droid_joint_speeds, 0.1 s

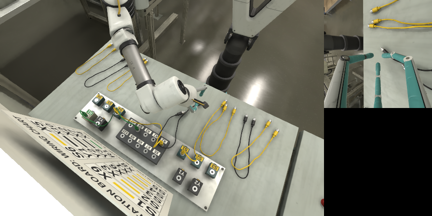R joints 85 39 -106 90 -60 85 -100, 375 -80 64, -56 20 -80, 63 -52 -57, 28, tips 0 -22 200, 17 10 199, -17 10 199. Torso joints 397. Base. Camera 772 -46 688, -40 -22 -89, -45 89 -2

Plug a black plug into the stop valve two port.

[-0.15, -0.32, 0.03, -0.55, 0.12, 0.46, -0.84, 0.84, 0.000, 0.000, 0.000, 0.000, 0.000, 0.000, 0.000, 0.000, 0.000, 0.000, 0.000, 0.000, 0.00]
